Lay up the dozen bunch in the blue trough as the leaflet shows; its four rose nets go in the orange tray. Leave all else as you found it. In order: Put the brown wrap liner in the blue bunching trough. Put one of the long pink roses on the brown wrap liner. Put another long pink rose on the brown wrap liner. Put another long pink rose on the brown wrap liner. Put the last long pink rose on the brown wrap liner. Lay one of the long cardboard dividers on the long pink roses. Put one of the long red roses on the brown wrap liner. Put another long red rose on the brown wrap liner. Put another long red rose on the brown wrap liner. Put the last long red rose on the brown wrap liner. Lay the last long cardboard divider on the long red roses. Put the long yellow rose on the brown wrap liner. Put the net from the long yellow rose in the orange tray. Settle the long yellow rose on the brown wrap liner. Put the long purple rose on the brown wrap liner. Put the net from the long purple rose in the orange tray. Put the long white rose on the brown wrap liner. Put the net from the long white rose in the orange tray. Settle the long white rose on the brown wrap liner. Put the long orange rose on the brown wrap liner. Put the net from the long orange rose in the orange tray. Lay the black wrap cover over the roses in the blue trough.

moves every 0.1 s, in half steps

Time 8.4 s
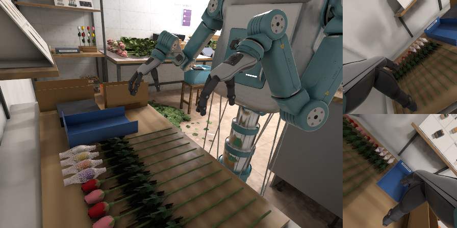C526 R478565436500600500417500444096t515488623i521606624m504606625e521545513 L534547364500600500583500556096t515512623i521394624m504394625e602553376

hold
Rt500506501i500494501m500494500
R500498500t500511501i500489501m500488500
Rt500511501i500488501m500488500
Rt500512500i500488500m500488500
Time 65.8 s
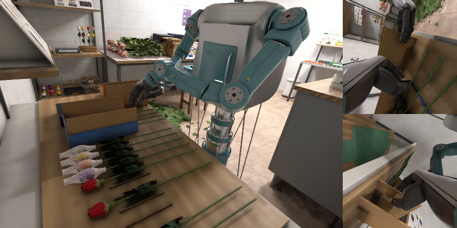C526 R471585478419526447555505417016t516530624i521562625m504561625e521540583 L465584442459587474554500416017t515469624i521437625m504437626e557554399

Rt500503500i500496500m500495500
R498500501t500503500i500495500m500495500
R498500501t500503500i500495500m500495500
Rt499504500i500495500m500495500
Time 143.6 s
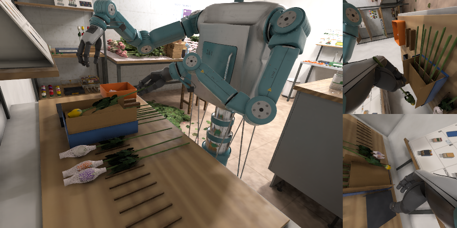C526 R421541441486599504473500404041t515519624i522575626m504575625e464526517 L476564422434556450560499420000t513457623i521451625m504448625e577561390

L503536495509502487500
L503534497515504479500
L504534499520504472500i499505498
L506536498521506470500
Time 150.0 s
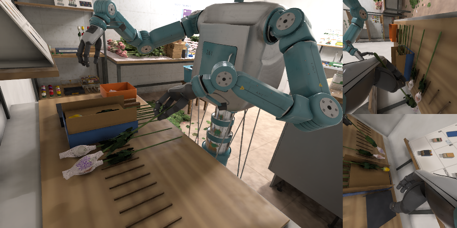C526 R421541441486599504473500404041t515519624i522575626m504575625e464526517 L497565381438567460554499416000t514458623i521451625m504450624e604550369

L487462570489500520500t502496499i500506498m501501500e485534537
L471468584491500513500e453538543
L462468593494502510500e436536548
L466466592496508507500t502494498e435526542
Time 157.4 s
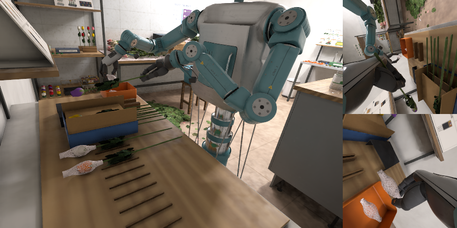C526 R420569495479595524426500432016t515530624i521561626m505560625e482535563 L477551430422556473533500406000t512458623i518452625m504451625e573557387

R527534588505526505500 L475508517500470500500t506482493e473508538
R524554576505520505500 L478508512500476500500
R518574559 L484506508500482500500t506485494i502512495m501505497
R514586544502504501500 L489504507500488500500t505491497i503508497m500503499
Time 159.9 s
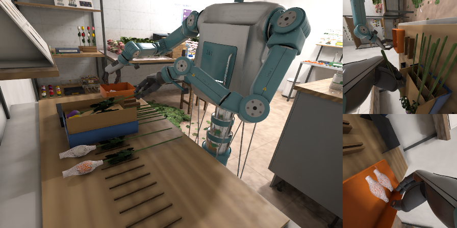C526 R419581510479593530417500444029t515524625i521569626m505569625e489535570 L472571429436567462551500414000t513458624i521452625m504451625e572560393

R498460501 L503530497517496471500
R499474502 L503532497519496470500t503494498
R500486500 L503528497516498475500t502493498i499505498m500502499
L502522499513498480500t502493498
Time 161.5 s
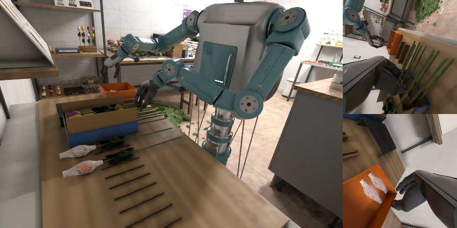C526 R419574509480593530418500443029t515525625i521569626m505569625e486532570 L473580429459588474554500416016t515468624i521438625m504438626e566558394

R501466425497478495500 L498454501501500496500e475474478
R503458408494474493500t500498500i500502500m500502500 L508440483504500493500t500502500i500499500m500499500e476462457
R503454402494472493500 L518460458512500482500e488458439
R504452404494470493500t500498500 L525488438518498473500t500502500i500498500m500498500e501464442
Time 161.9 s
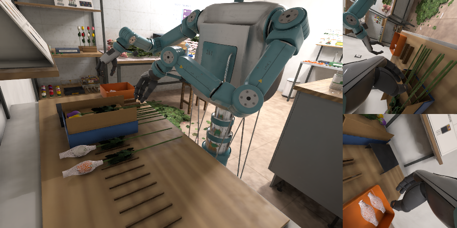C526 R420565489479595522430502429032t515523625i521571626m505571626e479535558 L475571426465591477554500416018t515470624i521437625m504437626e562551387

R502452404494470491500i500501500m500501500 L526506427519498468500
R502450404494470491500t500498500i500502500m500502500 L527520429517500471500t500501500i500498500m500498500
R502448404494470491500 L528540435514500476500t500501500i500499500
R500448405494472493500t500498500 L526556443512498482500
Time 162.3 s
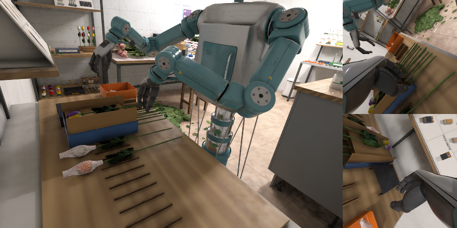C526 R420554468482597514447502415036t515521625i521573626m505573626e471534542 L482575412485598489554499416021t515471624i521435625m504435626e565548379

R499452403494472493500i500502500m500501500 L519562462
R500456407494472493500t501498500m500502500 L513558478501500498500
R501460419494474493500 L507542486
R501466434495480495500 L504526491
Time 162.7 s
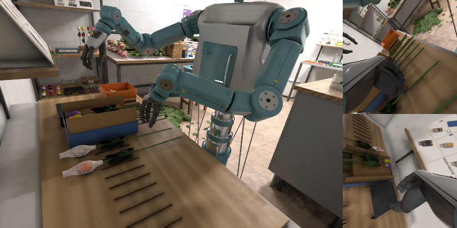C526 R421546451484598508464502407039t515520625i521574626m505574626e465529524 L485586406489599492555500416022t515471624i521435625m504435626e570550378

R500474452495486497500t500499500 L501512496
R502482468498490499500
R500492485
hold
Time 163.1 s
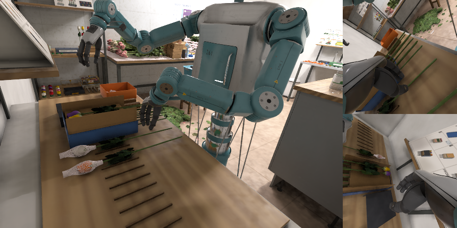C526 R421541441486599504473500404041t515519625i521575626m505575626e464526517 L485588405489599492555500416022t515471624i521435625m504435626e570550378

hold
hold
hold
L500516500
L498530499t500499500i500501500m500501500
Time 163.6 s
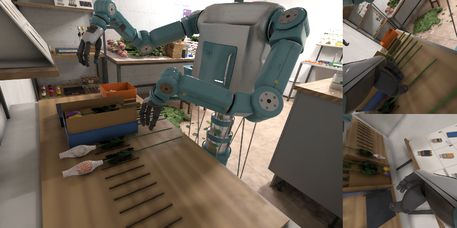C526 R421541441486599504473500404041t515519625i521575626m505575626e464526517 L485588405489599492555500416022t515471624i521435625m504435626e570551378

L497538497
L495536497t500498500i500502500m500502500
L496530499t501496499i500503499m500502499
L496520499t500499500i500502500m500503500
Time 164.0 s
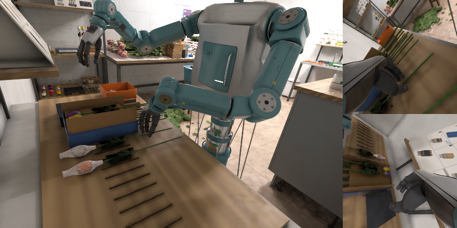C526 R421541441486599504473500404041t515519625i521575626m505575626e464526517 L484597405489599492555500416018t515469624i521437625m504436625e570552380

L498512499t500496500i500504500m500505500
L500506500m500505500
L500504500i500505500m500506500
Lt500497500i500505500m500505500
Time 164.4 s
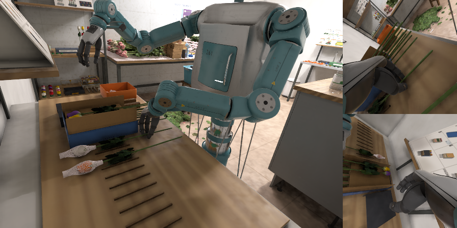C526 R421541441486599504473500404041t515519625i521575626m505575626e464526517 L484598405489599492555500416010t515466624i521441625m504442625e570552381

Lt500497500i500505500m500505500
Lt500496501i500506500m500506500
Li500506500
Lt500499499i500503499m500501499
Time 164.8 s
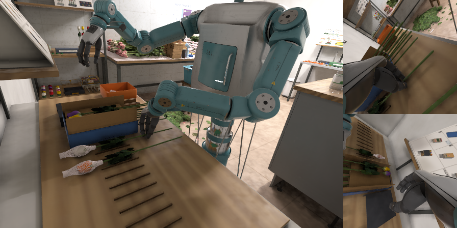C526 R421541441486599504473500404041t515519625i521575626m505575626e464526517 L484598405488599492555500416002t515464625i521446626m504447626e570552381

L501500498t501492497i499505498m501503498
L502484499496500507500t501485494i499507496m501505497
L501462504490500515500t502481492i499510495m501507496
L501442504485500523500t501489496i500505498m500505498
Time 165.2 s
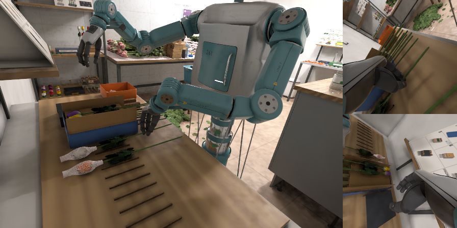C526 R421541441486599504473500404041t515519625i521575626m505575626e464526517 L484595405483598488555499416000t515458623i521450624m505450624e572553380

L499430502483502529500t501492497i500506498
L496430501480502532500t501497499i500503499m500501500
L492436500478502533500i499504498
L491444498480500532500
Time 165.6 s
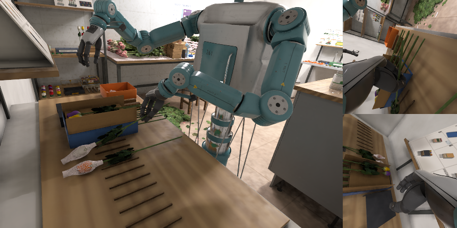C526 R421541441486599504473500404041t515519625i521575626m505575626e464526517 L482580404462589474554499416000t515458623i521449625m505451624e577552377

L491448498480500534500t501496499
L496450501480502534500
L503450505480502534500
L520442513480500532500
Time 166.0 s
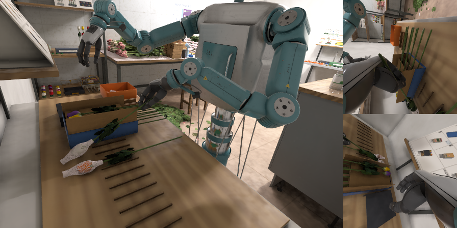C526 R421541441486599504473500404041t515519625i521575626m505575626e464526517 L481568404442572463554500416000t515458623i520449624m505451624e582554376

L534436520481502530500
L535438524487514522500
L529448525493528514500t501494498i500505498
L521462524496536509500t501492497i500506498m500502499e515468461
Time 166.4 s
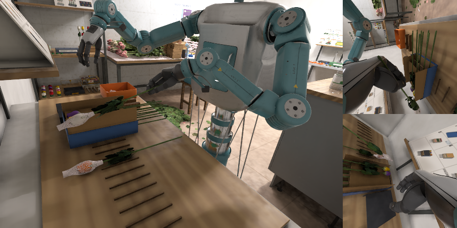C526 R421541441486599504473500404041t515519625i521575626m505575626e464526517 L486556408429558461548500412000t515458623i520449624m505451624e588552373

L516474521499540504500t502491497i500507498m500503499e510464460
L513480517501540502500t502489496i499509497m500503498
L511484518501540502500t502487495i499510496m500504498
L511486518501540502500t502486494i499511495
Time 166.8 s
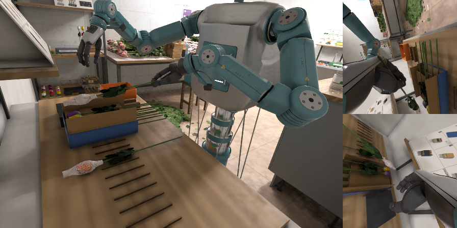C526 R421541441486599504473500404041t515519625i521575626m505575626e464526517 L489551413419555482521500402000t515457623i521449625m505451624e590544364

L511486518501540502500t502489496i499509496
L511486518500540500500t502487495i499510496
L508486516500538500500t502493497i499506497m500502499
L508488516501536502500t501495498i499505498m500501499
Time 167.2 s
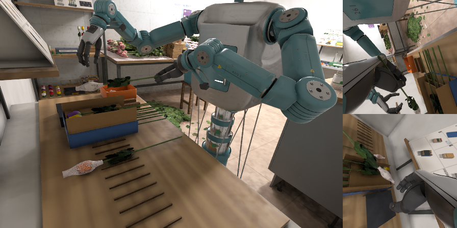C526 R421541441486599504473500404041t515519625i521575626m505575626e464526517 L492547419417554509489500401000t515457623i522450625m504451624e588538360

L508490514501530502500t501497499i499503499m500501500
L507492511500522500500t501496499
L503494505500514500500i499504498
Li499505498
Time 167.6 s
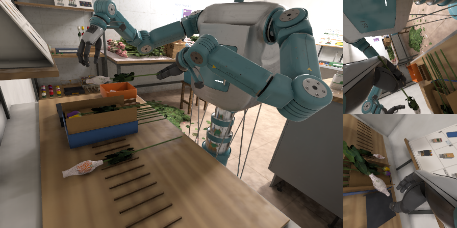C526 R421541441486599504473500404041t515519625i521575626m505575626e464526517 L493545421419554524472500404000t515458623i521449625m504451625e585537360

L501500502t501495498
hold
hold
hold
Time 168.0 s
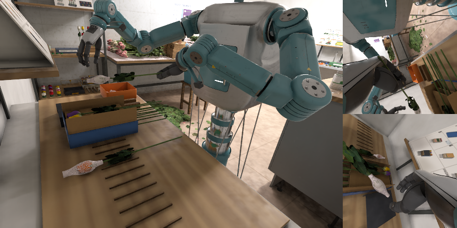C526 R421541441486599504473500404041t515519625i521575626m505575626e464526517 L493545422419554524471500404000t515458623i521449625m504451625e585537360

R501522487499496498500
R499546473499492496500t500501500i500499500m500498500
R501562471499492496500
R504564474498494499500t500503500i500497500m500497500
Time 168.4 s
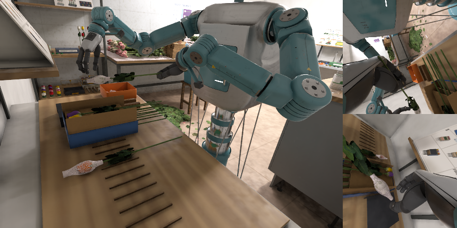C526 R421549437488599503477500403039t515519625i521574626m505574626e465528515 L493545422419554524472500404000t515458623i521449625m504451625e585537360

R506554484t500504499i500495499m500499499
R507536494500498500500t500502500i500498500m500498500
R504518499
Ri500501500
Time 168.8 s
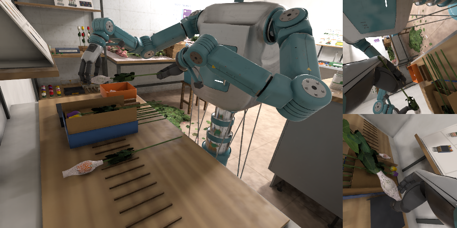C526 R423557435488599503479500402034t515522624i521571626m505572625e467532514 L493545422419554524472500404000t515458623i521449625m504451625e585537360

hold
R500500500t500503500i500495500m500497500
Rt500506500i500494500m500495500
Ri500494500m500494500
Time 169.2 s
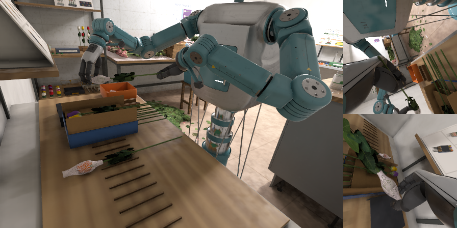C526 R423557435488599503479500402028t515524625i521568626m505569626e467532514 L493545422419554524472500404000t515458623i521449625m504451625e585537360

Rt500505500i500493500m500494500
Rt500505500i500493500m500494500
Rt500505500i500493500m500494500
Rt500500499i500498499m500494499
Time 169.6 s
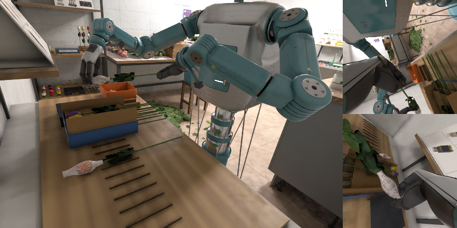C526 R423557435488599503479500402018t515528625i521562627m505561626e467532514 L493545422419554524472500404000t515458623i521449625m504451625e585537360

Rm500494500
Rt500506498i500494498m500499499
Rt500512498i500492498
Rt501516497i500490498m500499499
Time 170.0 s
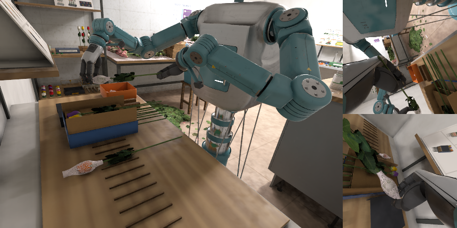C526 R423557435488599503479500402017t515528625i521561626m505560625e467532514 L493545422419554524472500404000t515458623i521449625m504451625e585537360

Rm500497499
R500508500i499489497
R502514499m500496498
R502518499
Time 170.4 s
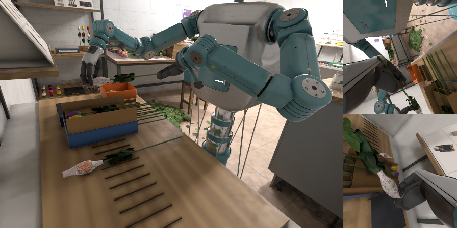C526 R423559435488599503479500402016t515529625i521561627m504560625e468533514 L493545422419554524472500404000t515458623i521449625m504451625e585537360

R498514501
R486510504
R470502506 L500500500501500502500
R451498509
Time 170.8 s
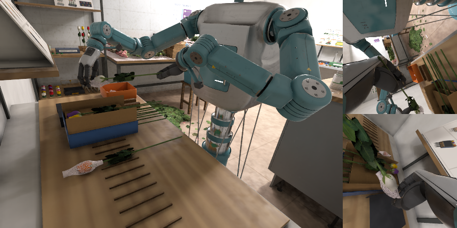C526 R420561435488599503479500402016t515529625i521561626m504559625e468532514 L493545422419554524472500404000t515458623i521449625m504451625e585537360

R437500511
R435504513
R440508514
R453508510
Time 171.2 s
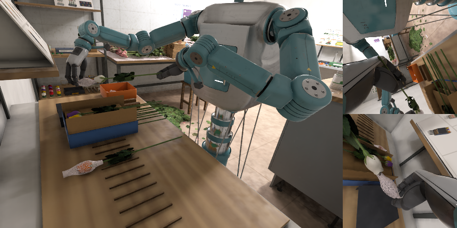C526 R405562438489599503479500402016t515529625i521561626m504559625e465526509 L493545422419553524472500404000t515458623i521449625m504451625e585537360

R469506506
R485502504
hold
hold
hold
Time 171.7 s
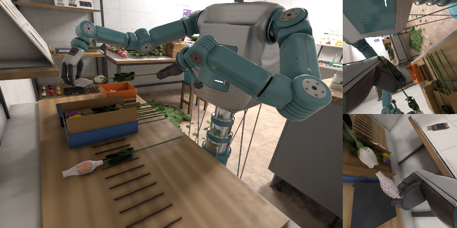C526 R402562439488599503479500402016t515529625i521561626m504559625e465523506 L493545422419553524472500404000t515458623i521449625m504451625e585537360

R508504523501508502500 L491502506500492500500
R519506549503516503500 L481508513499482498500
R527510578503524505500 L469512525499474498500
R533512595506528507500 L463512531499466498500
